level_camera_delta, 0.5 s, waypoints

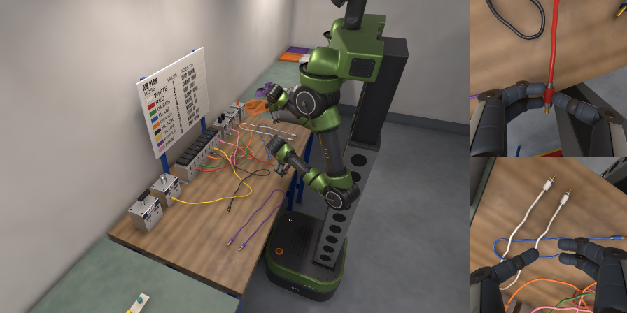R 222 842 1409, 17 98 3, 19 -1 -98, 26, tips 0 -22 129, 12 21 130, -12 21 130. L 230 919 1021, 3 100 5, 78 -6 63, 7, tips 0 12 127, 12 -12 130, -12 -12 130. Base. Camera 969, -2 62 78, 100 3 0

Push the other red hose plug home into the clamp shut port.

R500500500t500500500i500500500m500500500 L390474473501536546493t500489494i500510494m500510494 B500500500
